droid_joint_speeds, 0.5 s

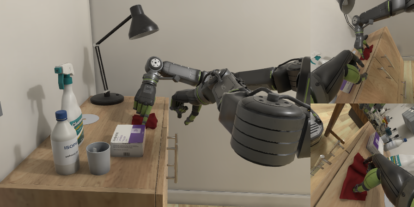R joints 68 40 -44 60 93 -89 -80, 590 -291 15, 21 -2 -98, 2 100 -1, 58, tips 15 -3 125, 14 97 126, 7 44 70, -10 41 62, -21 39 57. L joints 96 20 -91 112 49 -50 60, 447 -121 91, 22 -26 -94, -60 72 -34, 10, tips 15 -29 124, 15 -64 126, 7 -44 74, -10 -40 66, -22 -39 60. Torso joints 207. Camera 484 678 405, 6 -95 -32, -100 -7 0

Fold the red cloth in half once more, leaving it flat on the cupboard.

[0.01, 0.02, 0.01, -0.06, 0.01, -0.03, -0.07, 0.24, 0.000, -0.003, -0.001, 0.001, 0.000, 0.002, 0.000, 0.001, 0.004, 0.000, 0.000, 0.006, 0.000, 0.000, 0.000, 0.00, 0.00, 0.00, 0.00, 0.00, 0.00, 0.00, 0.89, 0.000, 0.000, 0.000, 0.000, 0.000, 0.000, 0.000, 0.000, 0.000, 0.000, 0.000, 0.000, 0.000, 0.000, 0.000, 0.000]
